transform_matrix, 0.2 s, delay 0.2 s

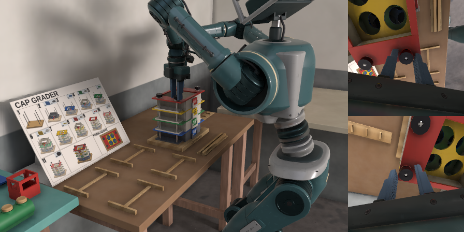R 466 -179 217, 0 0 -100, -45 89 0, 34. L 388 6 217, 0 0 -100, -91 41 0, 31. Base. Camera -259 1159 584, 47 -82 -32, -87 -49 0
right matrix: -0.891 -0.453 -0.001 0.466 -0.453 0.891 -0.001 -0.179 0.001 -0.001 -1.000 0.217; gripper: 0.034
left matrix: -0.414 -0.910 0.001 0.388 -0.910 0.414 0.000 0.006 -0.001 0.000 -1.000 0.217; gripper: 0.031
base: 0.000 0.000 0.000

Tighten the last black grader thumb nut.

right matrix: -0.173 -0.985 0.002 0.466 -0.985 0.173 -0.001 -0.179 0.001 -0.002 -1.000 0.217
left matrix: -0.654 -0.757 0.001 0.387 -0.757 0.654 0.001 0.006 -0.001 0.000 -1.000 0.217; gripper: 0.017
